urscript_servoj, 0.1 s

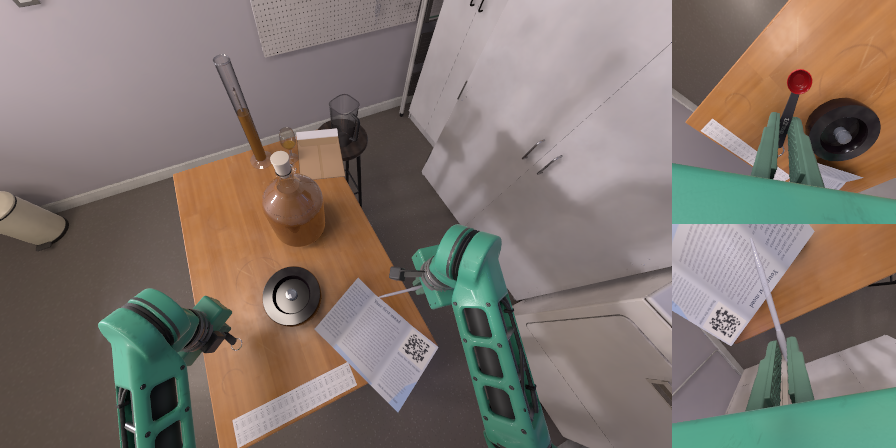R joints -1 -60 85 84 125 141 36, 331 -231 1087, 0 0 -100, 100 2 0, 10. L joints -1 -57 81 86 125 142 -9, 330 229 1079, 0 0 -100, 71 -71 0, 13. Torso joints 469. Base. Head -12 64. Camera 261 -14 1671, 43 -9 -90, -21 -98 0
servoj([-0.0201, -1.0402, 1.4749, 1.4731, 2.1876, 2.4576, 0.6222]) # right
rq_move(231) # right
servoj([-0.0154, -0.9990, 1.4095, 1.5016, 2.1810, 2.4725, -0.1601]) # left
rq_move(224) # left
set_torso([0.469])
set_base([0.000, 0.000, 0.0000])
set_head([-0.2110, 1.1180])

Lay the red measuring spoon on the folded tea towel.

servoj([-0.0216, -1.0390, 1.4742, 1.4727, 2.1880, 2.4574, 0.6240]) # right
rq_move(236) # right
servoj([-0.0140, -0.9987, 1.4101, 1.5008, 2.1807, 2.4726, -0.1615]) # left
rq_move(229) # left
set_base([-0.001, 0.014, 0.0042])
